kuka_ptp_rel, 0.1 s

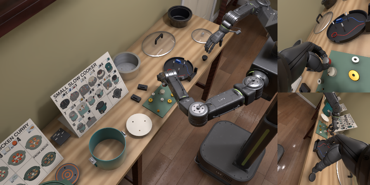R joints 90 52 -78 131 91 -63 11, 384 -60 201, 0 0 -100, 34 94 0, 81, tips 13 -10 103, 18 89 104, 3 90 105, -11 90 102, -24 88 86. L joints 78 66 -87 103 84 -46 -1, 534 258 74, -1 0 -100, -79 62 1, 18, tips 13 -23 104, 20 -54 105, 5 -54 106, -8 -35 47, -18 -35 43. Torso joints 733. Base. Camera 28 1213 1399, 36 -48 -80, -81 -59 0

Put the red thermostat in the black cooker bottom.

L: PTP_REL {A1 0.37, A2 -3.87, A3 -0.19, A4 -2.35, A5 1.32, A6 -0.59, A7 -2.61}
L: GRIP(3.8)
